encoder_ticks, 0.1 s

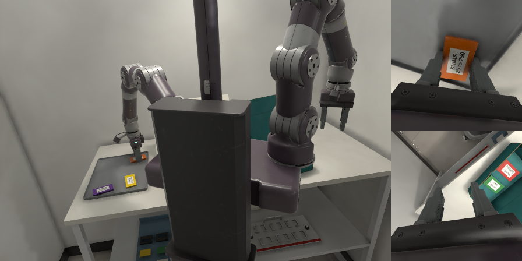R joints 28 -5 16 128 0 42 -29, 283 -306 280, -1 1 -100, -1 100 1, 50. L joints 58 53 26 73 0 28 -102, 296 566 19, -1 -1 -100, 70 72 -1, 49. Torso joints 802. Base. Camera -624 -211 659, 83 39 -41, 39 -92 -9
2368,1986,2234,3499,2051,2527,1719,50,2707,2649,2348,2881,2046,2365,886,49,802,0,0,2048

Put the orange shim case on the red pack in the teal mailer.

2369,1986,2234,3499,2051,2527,1718,50,2707,2606,2345,2908,2046,2385,886,39,802,0,0,2048
